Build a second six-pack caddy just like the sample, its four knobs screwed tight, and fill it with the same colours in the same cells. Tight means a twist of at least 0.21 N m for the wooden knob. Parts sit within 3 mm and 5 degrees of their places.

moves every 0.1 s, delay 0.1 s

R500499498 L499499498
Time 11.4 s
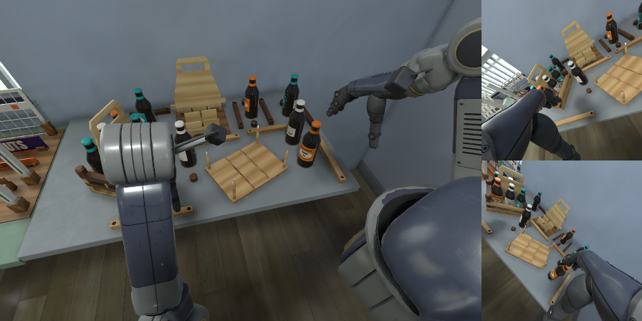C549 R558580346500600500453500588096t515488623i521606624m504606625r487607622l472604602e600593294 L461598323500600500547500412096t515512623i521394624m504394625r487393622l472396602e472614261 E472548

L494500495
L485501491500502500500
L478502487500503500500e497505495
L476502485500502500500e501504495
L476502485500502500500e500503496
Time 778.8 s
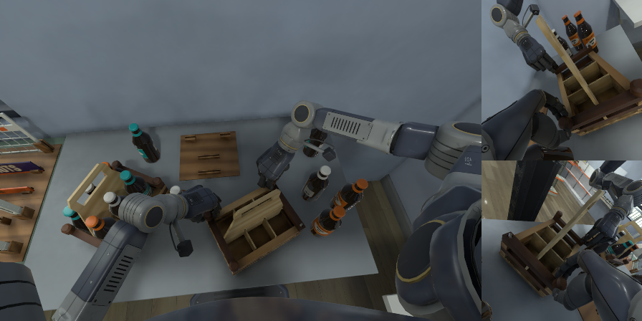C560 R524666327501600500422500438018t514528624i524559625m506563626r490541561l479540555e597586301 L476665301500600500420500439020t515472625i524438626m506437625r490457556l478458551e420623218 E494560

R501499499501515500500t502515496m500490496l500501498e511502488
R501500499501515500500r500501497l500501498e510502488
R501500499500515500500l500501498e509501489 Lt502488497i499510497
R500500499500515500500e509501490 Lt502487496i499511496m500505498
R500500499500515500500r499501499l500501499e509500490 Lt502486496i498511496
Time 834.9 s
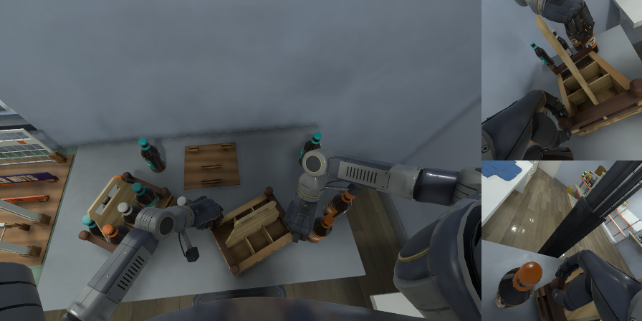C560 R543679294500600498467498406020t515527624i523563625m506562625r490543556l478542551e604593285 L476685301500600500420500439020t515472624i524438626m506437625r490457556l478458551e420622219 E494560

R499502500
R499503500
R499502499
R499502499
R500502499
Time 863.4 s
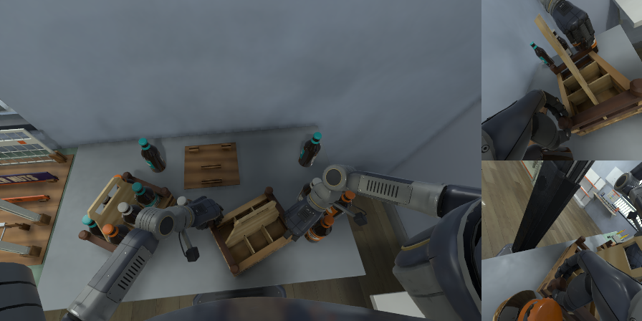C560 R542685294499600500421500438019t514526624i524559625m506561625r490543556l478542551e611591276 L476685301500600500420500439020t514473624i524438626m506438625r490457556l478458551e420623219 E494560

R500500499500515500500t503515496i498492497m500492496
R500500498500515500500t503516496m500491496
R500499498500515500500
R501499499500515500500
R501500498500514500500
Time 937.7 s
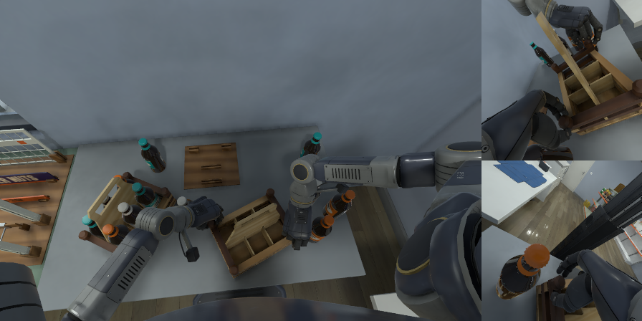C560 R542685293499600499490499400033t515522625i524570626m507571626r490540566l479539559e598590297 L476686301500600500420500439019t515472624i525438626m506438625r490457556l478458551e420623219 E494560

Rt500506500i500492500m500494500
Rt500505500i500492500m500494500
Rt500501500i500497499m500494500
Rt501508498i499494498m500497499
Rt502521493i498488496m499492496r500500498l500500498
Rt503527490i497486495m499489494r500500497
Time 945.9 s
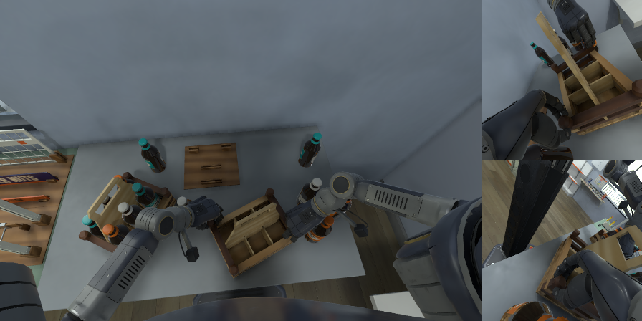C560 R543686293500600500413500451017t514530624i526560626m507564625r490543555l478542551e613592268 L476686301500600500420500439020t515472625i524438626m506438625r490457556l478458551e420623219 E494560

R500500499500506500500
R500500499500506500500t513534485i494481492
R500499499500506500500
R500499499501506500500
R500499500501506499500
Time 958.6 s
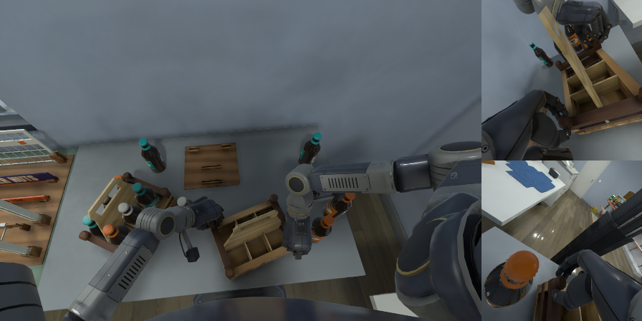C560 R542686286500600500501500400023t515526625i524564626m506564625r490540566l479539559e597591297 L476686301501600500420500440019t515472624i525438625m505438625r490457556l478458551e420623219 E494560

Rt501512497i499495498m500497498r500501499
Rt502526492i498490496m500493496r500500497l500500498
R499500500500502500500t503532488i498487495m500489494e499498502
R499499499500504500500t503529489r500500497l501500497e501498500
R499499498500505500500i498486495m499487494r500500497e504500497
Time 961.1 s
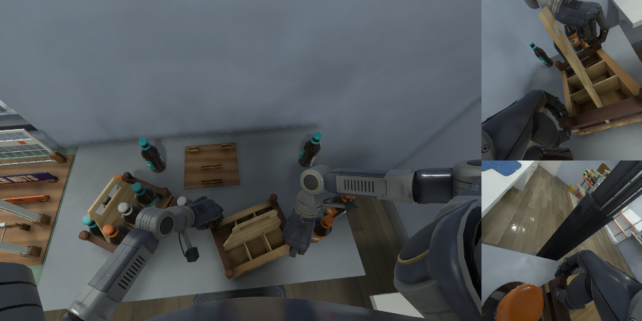C560 R542686286500600499467499406017t511530624i525561625m505564625r490542556l478541551e604591289 L476686301501600500420500440019t515472624i525438625m505438625r490457556l478458551e420623219 E494560

R500499499500503500500
R500499499500503500500
hold
R499499499501502500500t514532486i496484494m500482491
hold
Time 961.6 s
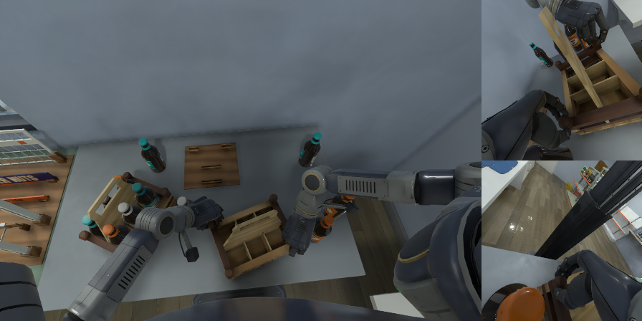C560 R542686286500600500464500407017t512531624i525561625m505564625r490542556l478541551e604591288 L476686301501600500420500440019t515472624i525438625m505438625r490457556l478458551e420623219 E494560

R500499499500501500500
hold
hold
R500499499500503500500
R500499499500506500500
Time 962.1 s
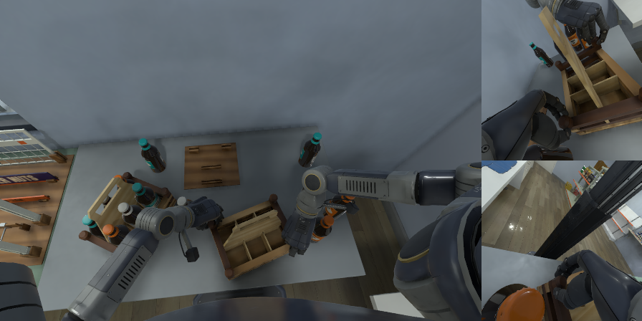C560 R542686286500600499463499407017t513531624i525561625m506564625r490542556l478541551e605591287 L476686301501600500420500440019t515472624i525438625m505438625r490457556l478458551e420623219 E494560

R500499499501507500500t513532485
R500499499501506500500
R500499500500506500500e503498497
R499499500500507500500
R499499499500507500500t514531486
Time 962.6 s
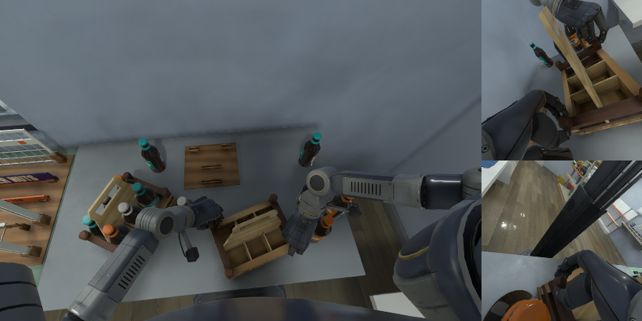C560 R542686286500600499454499411017t513531624i525560625m506565625r490542556l478541551e606591285 L476686301501600500420500440019t515472624i525438625m505438625r490457556l478458551e420623219 E494560

R499499499500506500500
R498499499501505500500
R498499499501504500500
hold
R499499499500503500500
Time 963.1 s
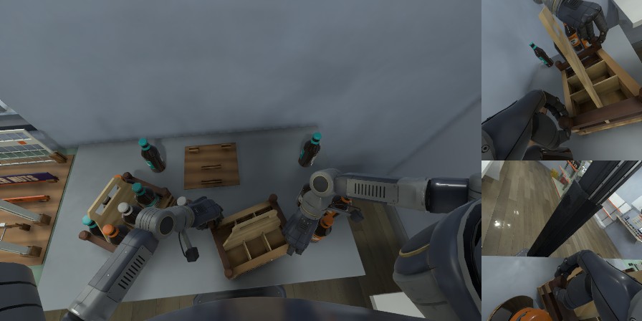C560 R542686286500600500448500415017t513531624i525560625m506565625r490542556l478541551e607591283 L476686301500600500420500440019t515472624i525438625m505438625r490457556l478458551e420623219 E494560

R498499499500504500500
Rt515531486i495484493m499480490
hold
hold
hold
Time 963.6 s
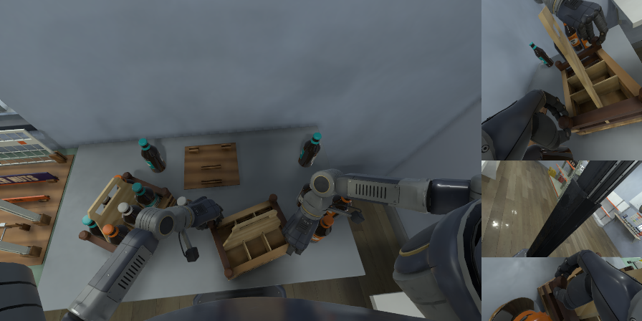C560 R542686286500600499446500416017t514531624i524560625m505565625r490542556l478541551e608591282 L476686301500600500420500440019t515472624i525438625m505438625r490457556l478458551e420623219 E494560

R499500499500500500500 L499500499500500500500
Rt502527488i498489495 Lt507482496m501503499
Rt491515493i500491497m500498501
Rt490512495 Lt504482495
R501499499t491513494i499489496m500500502
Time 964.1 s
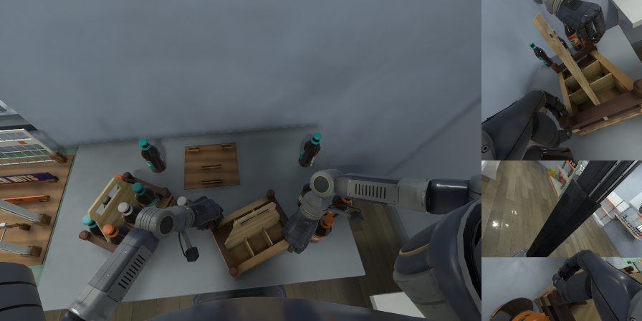C560 R542686286500600499446499416000t528550617i522554623m505547618r490542556l478541551e608591282 L476686301500600500420500440019t517472625i525438625m506439625r490457556l478458551e420623219 E494560

Rt492514493i498487495m500497500
Rt492515493i498486495
hold
Rt493515492i499485494m500496499 Lt503483495m500502499
Rt493516492i499484494
R500498499 Lt501491498i498507498m500501499
R500493499t493517491i497483493m500496498 Lt501500500i500501500m500501500
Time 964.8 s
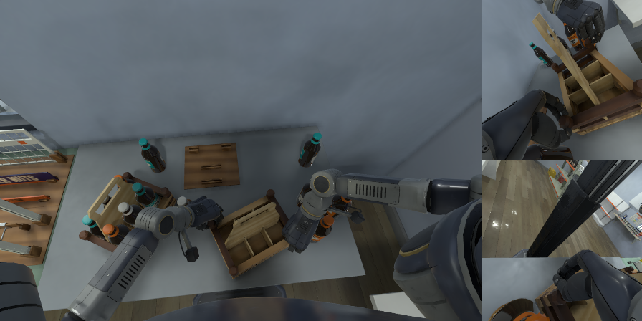C560 R542686286500600499446499416000t527550619i523555625m505545620r490542556l478541551e608591282 L476686301500600500420500440019t516472625i525438625m506439625r490457556l478458551e420623219 E494560

R499489499t493518491i496482493 Lt500502500i500499500m500499500
R499488499i496482492 Lt500503500i500497500m500497500
R499488499t493517491 Lt500503500i500496500m500496500
R498488498t493518490i499481492m500499500 Lt500507500i500491500m500491501r500501502l500501502
R499491498 Lt500507500i499490500m500489501r500503503l500501504
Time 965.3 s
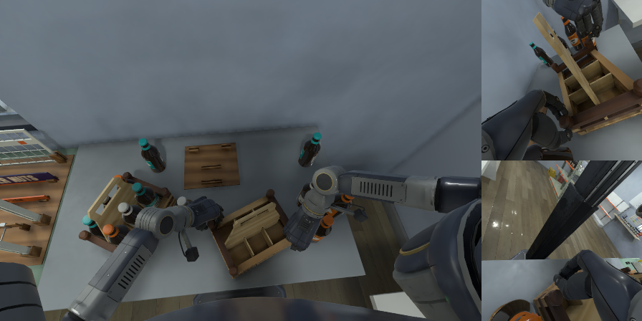C560 R542680286500600499446500416000t525551619i517555625m505540617r490542556l478541551e610588282 L475686301500600500420500440027t516476625i525433626m506435625r490457556l478459551e420623219 E494560

Rt495518490 Lt499505499r500502506l500501503
Ri502482492m500502502 L500499499t499502500r500501504l501501505
R499500499i502482492m500502502 Ll501501504
Rt495519489i501481492m500501501 Lr500500502l501501504
R500499500500499500500t495515492i500483493m500503502 L500494499r500500502l500500502
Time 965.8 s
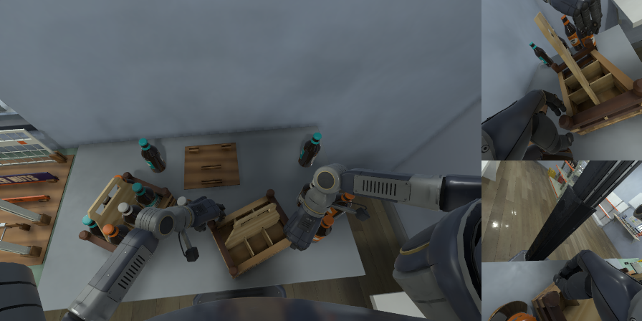C560 R542679285500600499446500416000t526551620i520555626m505540618r490542556l478541551e610587282 L476686301500600500420500440043t515482625i524424626m506425626r490460562l479460557e420623219 E494560

R500499501500497500500t493497500i501498498m501514505r500499502l500500502 L500484499r500500502
R500499502500495500500t490476504i501512500m501523506r500498507l501498507 L499478496r500500502l500500501
R500499502501494500500t489471505i501518500m501525505r500498509l500499505 L497477493r500500502
R500499503501494500500t491474504m501521503l500499503 L495480487
R500499503500493500500i500509499r500500502l500500502 L492484480501501501500
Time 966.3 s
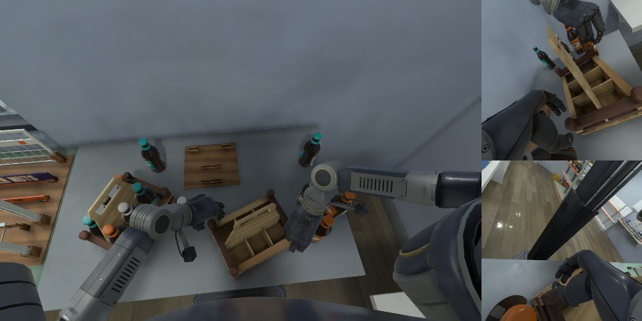C560 R542679286500600500451500413016t519532623i524565626m506562624r490540563l479540557e609587284 L475678300500600500420500440043t515482625i524424626m506425626r490460565l478461560e418622217 E494560

R500499503500493500500r500500501 L491488474502502501500
R500499503500492500500r500500501 L492492468502502501500
R500499503500492500500l500500501 L498495464502502502500
R500499504501492500500 L506497463503503502500
R501499504501492500500l500499501e493496512 L513499463503503501500
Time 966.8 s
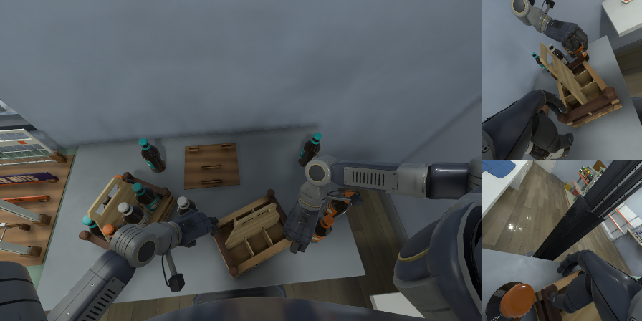C560 R542678289500600499464499407040t515519625i524574625m506574626r490540566l479540559e607587289 L472672285498600503418500442043t515482625i524424626m506425626r490460566l479461560e409611206 E494560

R501499503500491500500 L517501464502503501500
R500499502500491500500 L521501469501504501500
R500499501500492500500 L525501477501504501500
R500500501500492500500 L528501486501503501500
R500501500500493500500 L530502495501503500500
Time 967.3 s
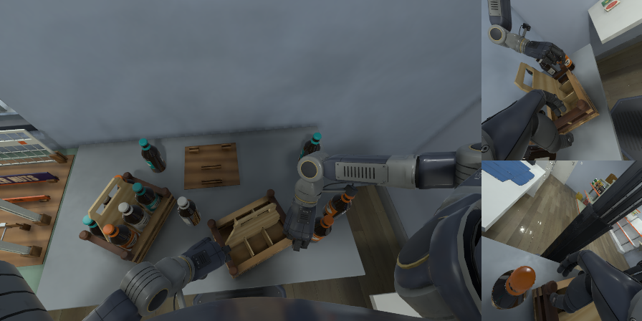C560 R542678291500600500481500402040t515519625i524574625m506574626r490540566l478539560e602586295 L483672268496600508414500448043t515482625i524424626m506425626r490460566l479461560e413606196 E494560

R500501499500493500500 L530503500501503500500
R500500499500494500500 L529503501500503500500
R500500499500494500500 L527503502500503500500
R500501499500494500500 L526503502501503500500
R500501499500496499500 L519502501
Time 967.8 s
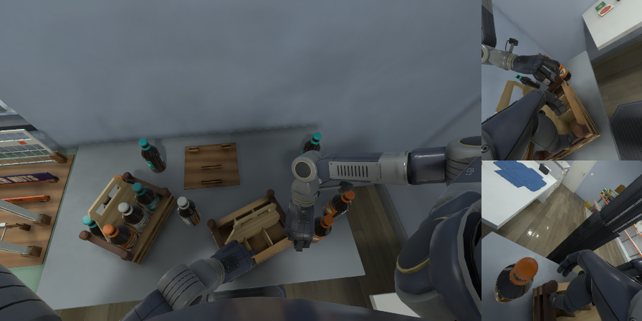C560 R542679291500600500494500400040t515519625i524574625m506574626r490540566l478539560e600586298 L499674268495599509412500453043t515482625i524424626m506425626r490460566l479461560e422615202 E494560

L509500500500501500500
R499499498501500500500
hold
hold
hold
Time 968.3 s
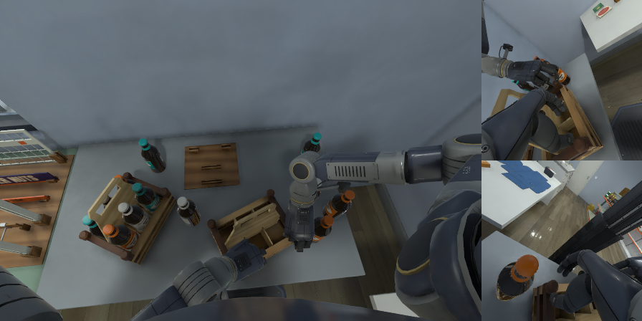C560 R542679291500600500496500400040t515519625i524574625m506574626r490540566l478539560e599586298 L503674269495599509411500454043t515482625i524424626m506425626r490460566l479461560e423617204 E494560

hold
L499501499
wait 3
Lt500501500i500499500m500501499
R500500499 Lt499507501i498491501m499510495
Lt499518501i495481501m499522480
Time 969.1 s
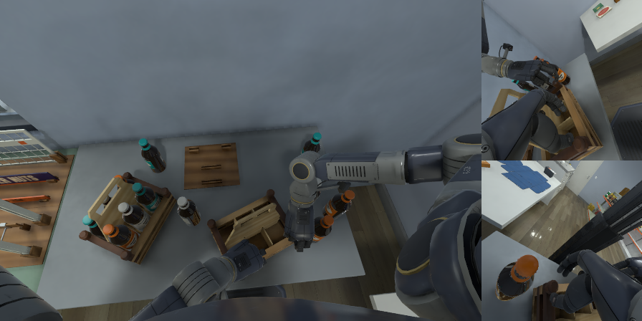C560 R542679291500600500496500400040t515519625i524574625m506574626r490540566l478539560e599586298 L503675269495599510411500454044t515484625i523422626m506428624r490460566l479461560e423617204 E494560

Lt500525499i493476499m499528461
Lt501523497i494480497m500520457
Lm501508475
Li498496498m501501489
Lm501500496
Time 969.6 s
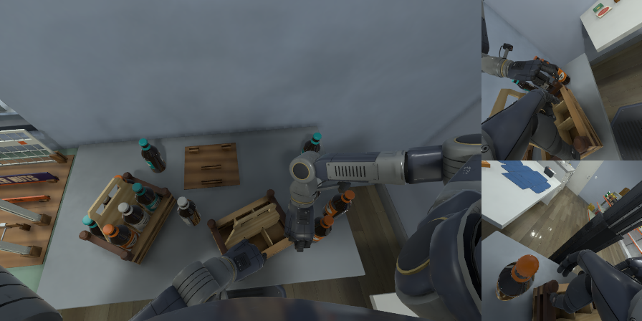C560 R543679291500600500496500400040t515519625i524574625m506574626r490540566l478539560e599586298 L503675269495599510411500454071t515512623i516396624m506456578r490460566l479461560e423617204 E494560

hold
hold
hold
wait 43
L504503502t500491501i500504500
L508506505t500483501i500511500
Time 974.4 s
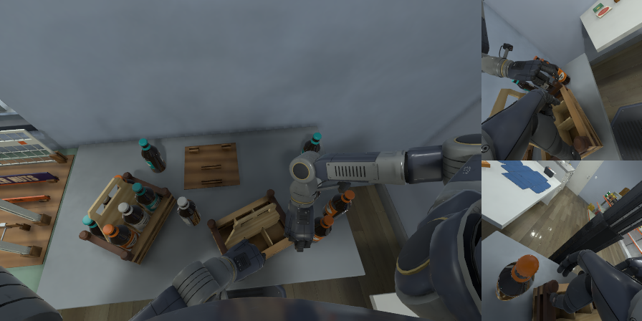C560 R543679291500600500496500400040t515519625i524574625m506574626r490540566l478539560e599586298 L504675269495599510411500454067t516510623i515400625m507456575r490460566l479461560e423617204 E494560

L511508506t500484501
L512508507500499500500t500487500i500506499
L513509508t499486500i499509499
L514511508t499486500i499512500
L513512508t500488500i500512500
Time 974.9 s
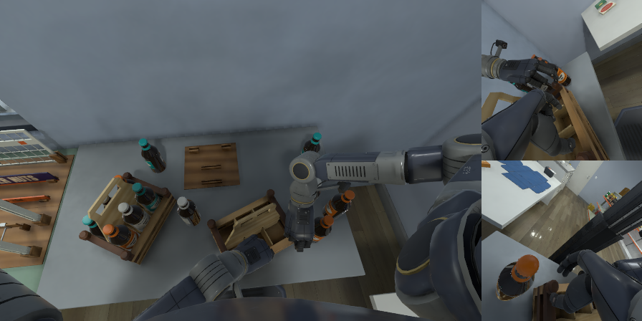C560 R542679291500600500496500400040t515519625i524574625m506574626r490540566l478539560e599586298 L510680273495599509411500454038t515488624i515415625m507456575r490460566l479461560e427621209 E494560

L512513507t500491500i500512500
L508514504t500492500i500512500
L504515502500500499500t500492500i500512500
L500514500t500491500i501513500
L499512499t500490500i501509500
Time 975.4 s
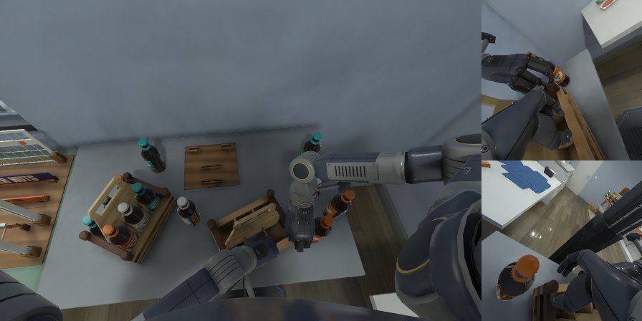C560 R542679291500600500496500400040t515519625i524574625m506574626r490540566l478539560e599586298 L514688276495599509411500454011t515472624i515436626m507456575r490460566l479461560e431625216 E494560

L499507499t500491500i501506500
Lt500496500i500503500
L500500499t500500499i500503499
Lt501494498i501508498m500500498r500500499l500500499
Lt500499500i500501500m499500500r500500501l501500500
L499502499i500498501
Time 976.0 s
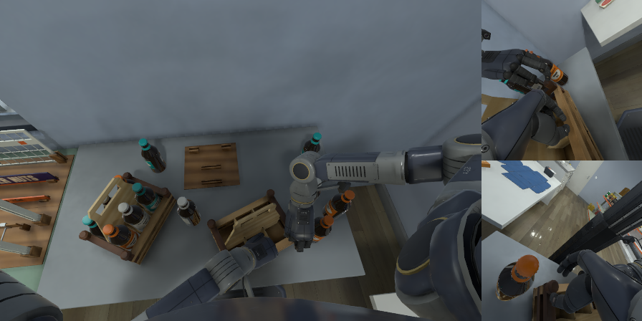C560 R542679291500600500496500400040t515519625i524574625m506574626r490540566l478539560e599586298 L514690276496599509411500454000t515464624i516444625m507456574r490460565l479461560e431625216 E494560

L499505499m500500501r500500501
L500507499
L500507499
L498508498
L498510498
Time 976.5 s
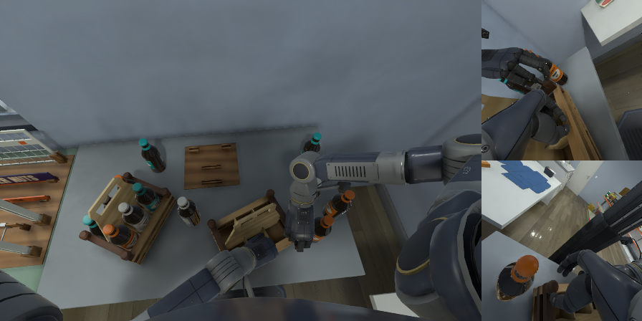C560 R543679291500600500496500400040t515519625i524574625m506574626r490540566l478539560e599586298 L515692277496599510411501454000t515464624i516445625m506456575r490460566l479461560e432625217 E494560

Li499497500
hold
Li499496501
Lt501499500i499498500
Lt501495499i500503499m500500499r500500499l500500499
Lt502490497i501508497m500500497r500500497l500500497
L498509499t502486496i502512496
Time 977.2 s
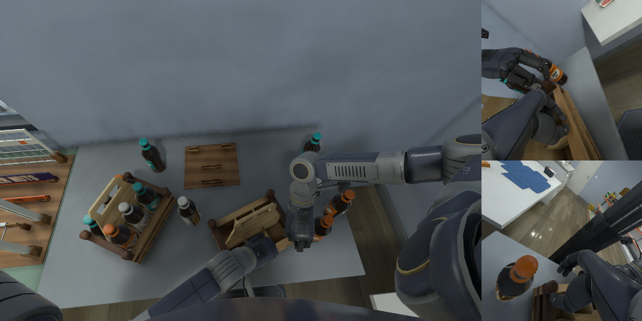C560 R543679291500600500496500400040t515519625i524574625m506574626r490540566l478539560e600586299 L515692277496599509411501454000t514464624i516445624m506456574r490460566l479461559e432625217 E494560

Lt503486495m500500497r500500497l501500497
Lt502488496m500500497r500500497l501500497
Lt501503501i498492503m500500503r500500502l500500502
Li499492503m500500502r500500502
Lt502504502m500500502
Lt502504502i499494502m500500502r500500502l500500502
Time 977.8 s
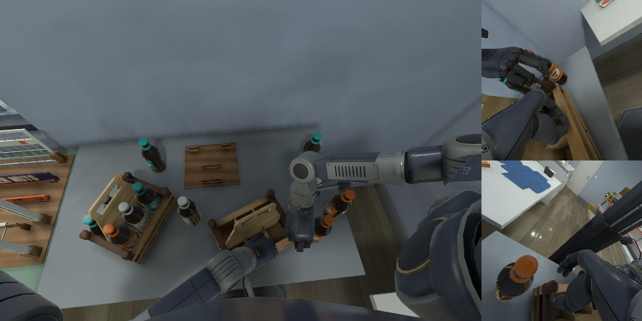C560 R543679291500600500496500400040t515519625i524574625m506574626r490540566l478539560e600586299 L515692277496599509411501454000t514462623i517448624m506456573r490460564l479461558e432625217 E494560

Li499493502
Lm500500501
R500502500 Li499494502
R500505500 Li499494501
R500506500 L498510498i499493501
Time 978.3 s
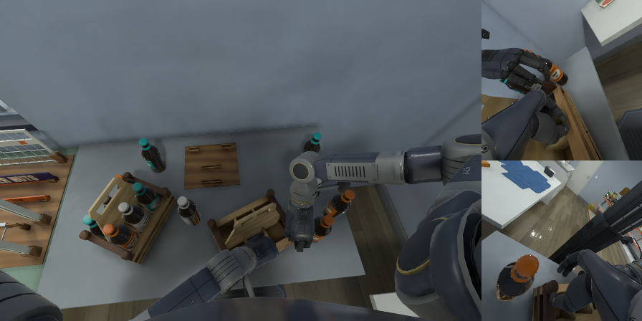C560 R543680291500600500496500400040t515519625i524574625m506574626r490540566l478539560e599587299 L515692277496599510411501454000t515463624i516445625m506456574r490460566l479461560e432625217 E494560

R500505500
R500505501 Lt502503501
R501505501 Li499496501
R501505501
R500505500
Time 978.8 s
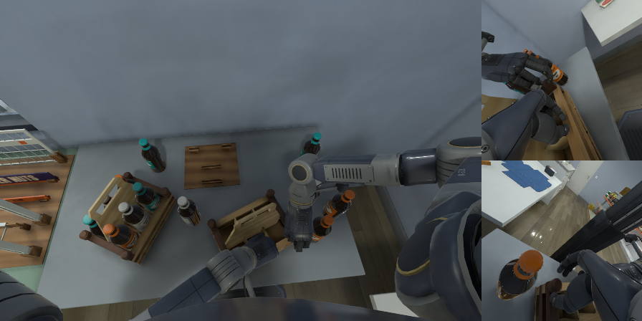C560 R543683292500600500496500400040t515519625i524574625m506574626r490540566l478539560e598588298 L515692277496599510411501454000t514464624i516442625m506456574r490460566l479461560e432625217 E494560

R500505500 Lt503503502
R500505501 Li499497502
R500505501
R500504500 Lt503503501i499499501
R500503500
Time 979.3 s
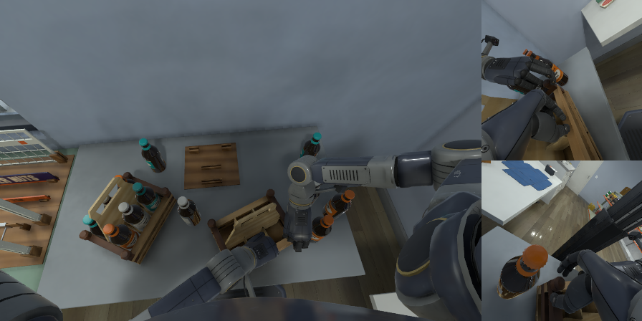C560 R543686292500600500496500400040t515519625i524574625m506574626r490540566l478539560e597590298 L515692277496599510411501454000t515464625i516441627m506456574r490460566l479461560e432625217 E494560

R500501500 Lt503502500i500499500
hold
Lt503502500
Rt500506500i500496501m500494500 Li500499500
Lt503501500
Rt500506499i500496500m500494499 Lt503500500i500499499
